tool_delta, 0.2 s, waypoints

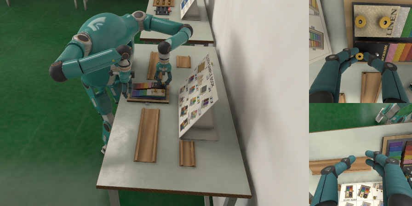R -135 815 1059, 1 100 0, 11 0 99, 23, tips 0 -21 145, 12 19 146, -12 20 147. L 61 903 1277, 0 100 0, -100 0 9, 9, tips 0 14 144, 12 -12 146, -12 -12 146. Base. Camera 1813, 1 64 77, 100 -1 0

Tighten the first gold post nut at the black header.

R500500500500500500501t500500500i500501500m500500500 L499500500499500551491t500493497i500507497m500506497 B500500500
